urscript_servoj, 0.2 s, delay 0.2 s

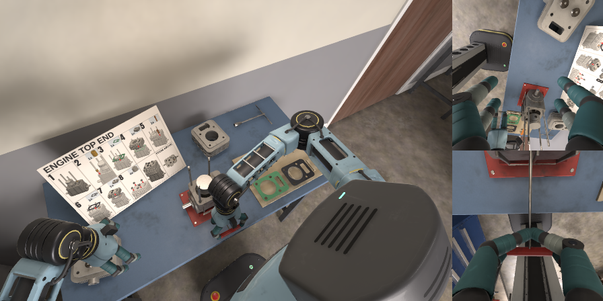R joints 78 23 -94 120 -95 86 15, 278 -5 139, -16 2 -99, -12 -99 0, 0, tips 19 0 125, 19 8 128, -19 45 131, -19 -40 131. L joints 92 85 -78 128 -74 92 53, 362 275 282, 3 -20 -98, 99 14 0, 82, tips 19 49 131, 19 -49 131, -19 -49 131, -19 49 131. Torso joints 729. Base. Camera 135 154 923, 41 -35 -84, -58 -81 6
servoj([1.3695, 0.3932, -1.6451, 2.0978, -1.6525, 1.4934, 0.2576]) # right
rq_move(255) # right
set_thumb([0.019, 0.000, 0.125]) # right
set_index([0.019, 0.008, 0.128]) # right
set_middle([-0.019, 0.045, 0.131]) # right
set_ring([-0.019, -0.040, 0.131]) # right
servoj([1.6034, 1.4759, -1.3576, 2.2411, -1.2914, 1.5979, 0.9305]) # left
rq_move(67) # left
set_thumb([0.019, 0.049, 0.131]) # left
set_index([0.019, -0.049, 0.131]) # left
set_middle([-0.019, -0.049, 0.131]) # left
set_ring([-0.019, 0.049, 0.131]) # left
set_torso([0.729])
set_base([0.000, 0.000, 0.0000])

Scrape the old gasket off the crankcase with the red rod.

servoj([1.3607, 0.4545, -1.6499, 2.1417, -1.6463, 1.4873, 0.2459]) # right
set_thumb([0.019, 0.028, 0.103]) # right
set_index([0.019, -0.035, 0.084]) # right
set_middle([-0.019, -0.024, 0.094]) # right
set_ring([-0.019, 0.024, 0.093]) # right
servoj([1.6039, 1.4749, -1.3572, 2.2411, -1.2912, 1.5991, 0.9315]) # left
set_thumb([0.019, 0.050, 0.131]) # left
set_base([0.000, 0.000, 0.0001])
